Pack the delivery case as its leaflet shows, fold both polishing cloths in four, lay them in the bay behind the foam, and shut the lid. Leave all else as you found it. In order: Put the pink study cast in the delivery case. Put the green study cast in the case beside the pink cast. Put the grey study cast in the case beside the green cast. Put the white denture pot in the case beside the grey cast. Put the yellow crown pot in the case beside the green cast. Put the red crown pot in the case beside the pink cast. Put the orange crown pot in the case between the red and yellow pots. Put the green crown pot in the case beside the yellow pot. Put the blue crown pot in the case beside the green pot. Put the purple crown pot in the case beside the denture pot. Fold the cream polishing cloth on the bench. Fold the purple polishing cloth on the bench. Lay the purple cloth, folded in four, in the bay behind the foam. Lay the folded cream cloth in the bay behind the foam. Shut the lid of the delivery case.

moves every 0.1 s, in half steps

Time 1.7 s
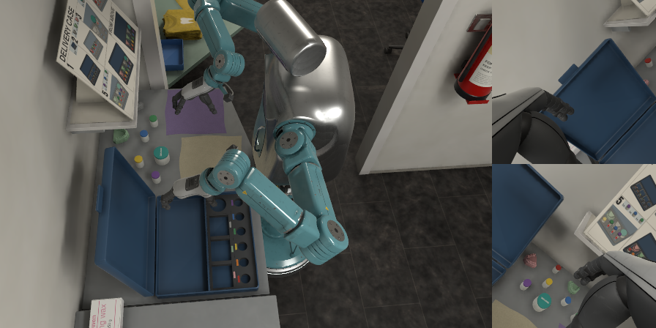C557 R469778475500600500400500500096t515488623i521606624m504606625e476725546 L472760383500600500600500500096t515512623i521394624m504394625e553746353

hold
B495500500
B484500500
B474500500
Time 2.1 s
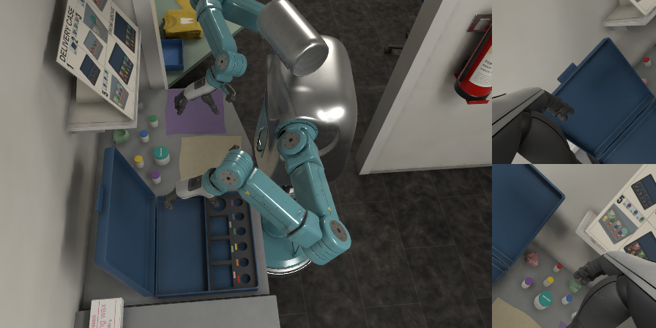C557 R472778475500600500400500500096t515488623i521606624m504606625e479725546 L476760383501600500600499500096t515512623i521394624m504394625e556746353

B473500500
B484500500
B496502506
B501506517
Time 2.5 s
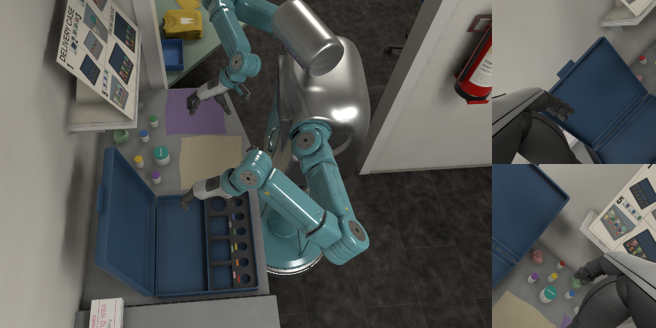C557 R479778474500600500400500499096t515488623i521606624m504606625e486725545 L484759382500600500600500501096t515512623i521394624m504394625e564746353

B500510531
B498514545
B496518557
B495520565
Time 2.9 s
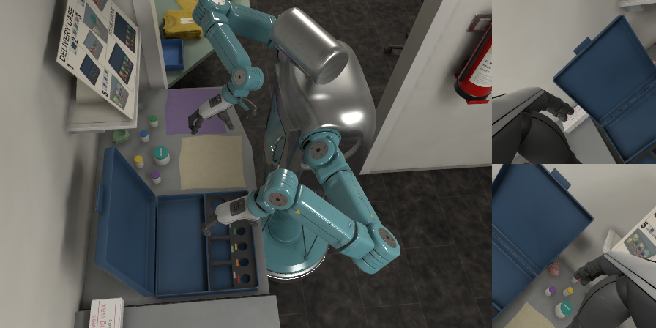C557 R484778455500600500401500484096t515488623i521606624m504606625e480725529 L502759365500600500599500516096t515512623i521394624m504394625e582746348

B495522570
B495523572
B495522571
B495521568
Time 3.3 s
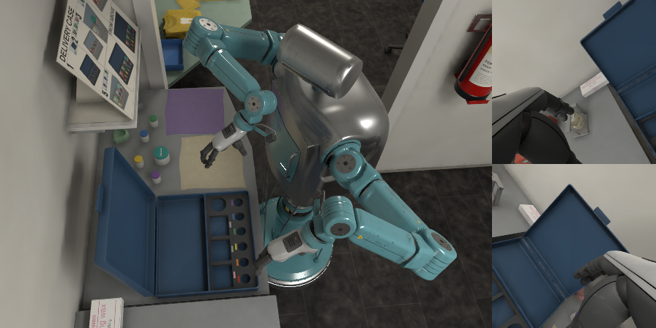C557 R495778428500600500407500463096t515488623i521606624m504606625e476725500 L533760344500600500593500537096t515512623i521394624m504394625e615746346

B496519562
B497516553
B498513541
B498509527
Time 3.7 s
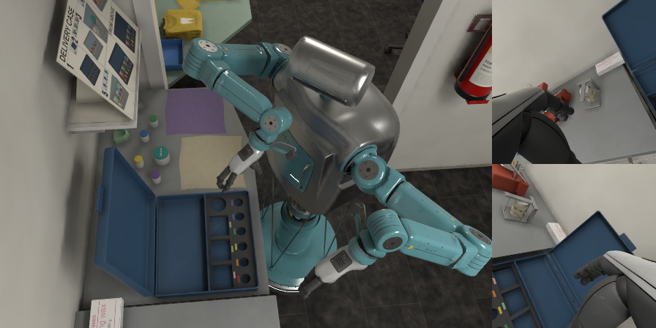C557 R507778411500600500413500450096t515488623i521606624m504606625e476725478 L556760334500600500586500550096t515512623i521394624m504394625e639746348

B499504513
hold
hold
hold
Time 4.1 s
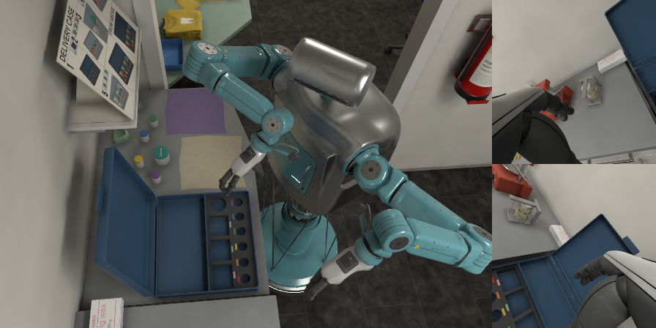C557 R507778411500600500414500449096t515488623i521606624m504606625e477725475 L557759334500600500586500551096t515512623i521394624m504394625e642746349

hold
R491512513
R478524530500498500500
R461538545
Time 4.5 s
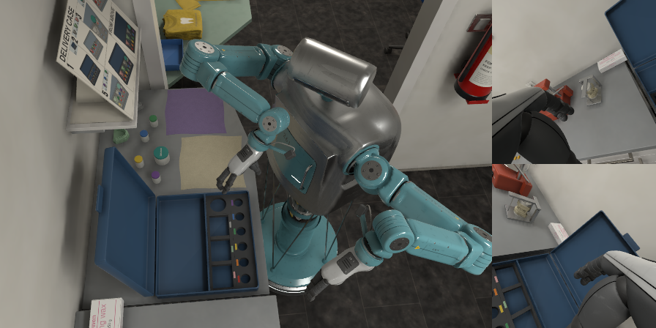C557 R504781414500600500415500448096t515488623i521606624m504606625e474726477 L558760333500600500586500551096t515512623i521394624m504394625e642746349

R454546554500496500500
R450550557500496500500
R449550557500496500500
R448550556500496500500
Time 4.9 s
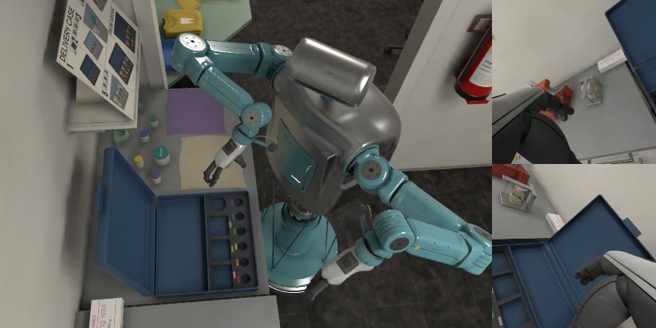C557 R494792426500600499416500446096t515488623i521606624m504606625e465733491 L558760333500600500586500551096t515512623i521394624m504394625e642746349

R445548554502496499500
R443548553502496499500
R440548552500496500500
R440548550500496500500
